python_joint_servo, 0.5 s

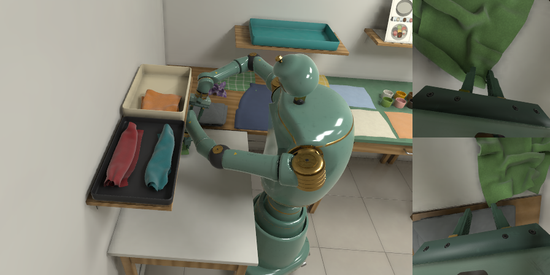R joints 82 75 -84 111 -117 74 -83, 487 -345 72, 24 21 -95, 96 11 27, 44. L joints 81 -18 -86 47 95 -90 21, 522 -161 19, 10 -14 -99, -95 -32 -5, 26. Torso joints 271. Base. Camera 423 851 1028, -1 -74 -68, -100 -4 5
right.servo_j([1.431, 1.300, -1.458, 1.929, -2.046, 1.286, -1.448])
right.gripper.move(0.044)
left.servo_j([1.421, -0.318, -1.492, 0.818, 1.651, -1.576, 0.363])
left.gripper.move(0.026)
torso.move(0.271)
base.move(0.000, 0.000, 0.000)

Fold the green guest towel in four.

left.servo_j([1.422, -0.317, -1.490, 0.810, 1.671, -1.603, 0.388])
